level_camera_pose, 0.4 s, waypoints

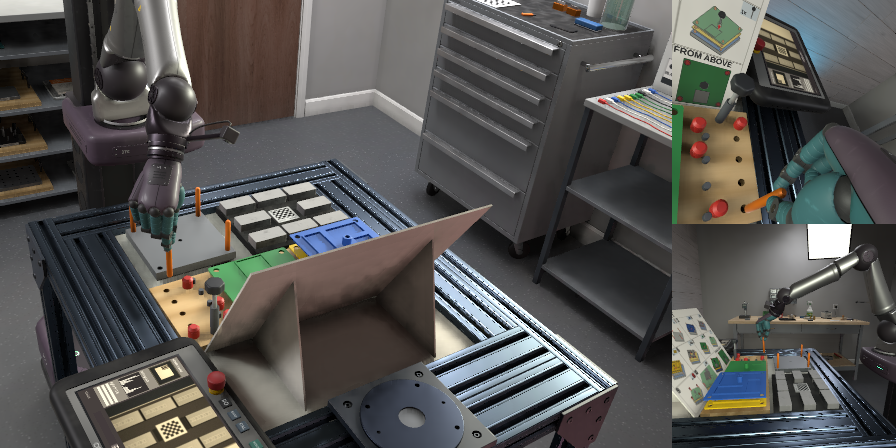R -220 678 977, 0 100 0, -5 0 -100, 0, tips 16 36 124, 16 56 125, 7 45 62, -10 43 56, -22 42 51. Base. Camera 1643, 5 53 84, 100 -9 0
R445670494500600500495500400000t500500500i500500500m500500500r500500500l500500500 B500500500

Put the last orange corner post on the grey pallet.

R438671506500600500510500400000t500511497i502490497r499500499l501499500
